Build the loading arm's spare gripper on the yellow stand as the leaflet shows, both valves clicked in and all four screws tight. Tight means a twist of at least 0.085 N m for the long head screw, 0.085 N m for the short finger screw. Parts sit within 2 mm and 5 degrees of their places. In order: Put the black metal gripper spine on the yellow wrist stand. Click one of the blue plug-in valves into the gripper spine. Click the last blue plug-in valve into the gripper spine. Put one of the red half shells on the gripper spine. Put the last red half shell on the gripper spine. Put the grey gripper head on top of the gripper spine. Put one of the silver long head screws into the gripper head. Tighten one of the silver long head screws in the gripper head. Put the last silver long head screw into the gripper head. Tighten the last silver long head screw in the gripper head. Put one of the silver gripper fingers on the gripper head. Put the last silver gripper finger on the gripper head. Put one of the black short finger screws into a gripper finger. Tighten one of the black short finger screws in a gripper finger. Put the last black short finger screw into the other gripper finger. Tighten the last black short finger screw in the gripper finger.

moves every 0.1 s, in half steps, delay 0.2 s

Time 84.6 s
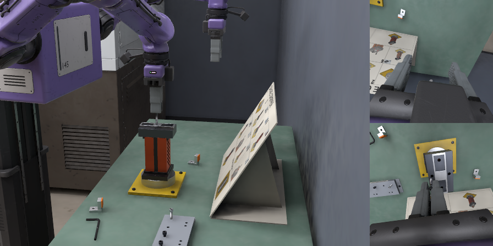C518 R481590550499600500511500599008e445500484 L526568629500600500516500599071e467514688

hold
R499502501
R497506503
R497508503
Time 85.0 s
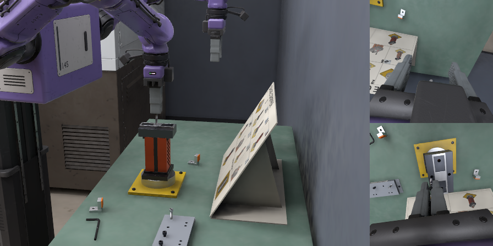C518 R481591551499600500511500599008e445500484 L526568629500600500516500599071e467514688

R499508501
hold
R500502500
hold
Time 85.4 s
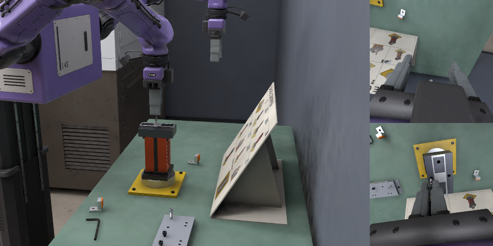C518 R481592551499600500511500599008e446501484 L526568629500600500516500599071e467514688

hold
R500502500
R499504501
R499508501
R500510500
R499510499
